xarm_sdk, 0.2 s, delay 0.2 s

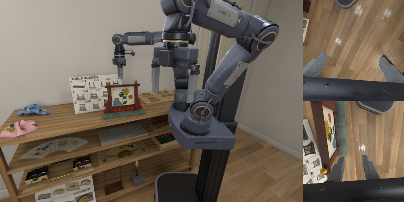R 506 -134 331, 0 0 -100, -42 91 0, 37. L 259 460 415, 0 0 -100, -71 71 0, 110. Base. Camera 327 864 544, -3 -93 -36, -100 2 3
right.set_servo_cartesian([506.4, -134.5, 330.6, -179.8, 0.0, -155.3])
right.set_gripper_position(285)
left.set_servo_cartesian([258.7, 459.9, 415.2, 180.0, -0.1, -135.0])
left.set_gripper_position(850)
base.move(0.0, 0.0, 0.0)

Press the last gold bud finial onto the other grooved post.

finish()
